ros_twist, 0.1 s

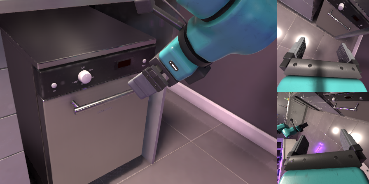R 519 -179 951, 71 56 -44, 20 -75 -63, 94. L 679 253 840, 62 -27 -73, -20 -96 19, 94. Camera 578 670 1056, 25 -82 -52, -94 -34 9

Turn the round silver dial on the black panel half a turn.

right_twist: {linear: {x: 0.000, y: 0.000, z: 0.000}, angular: {x: 0.00, y: 0.00, z: 0.00}}
right_gripper: {position: 0.094}
left_twist: {linear: {x: 0.087, y: -0.081, z: -0.108}, angular: {x: 0.76, y: -0.13, z: -0.55}}
left_gripper: {position: 0.094}
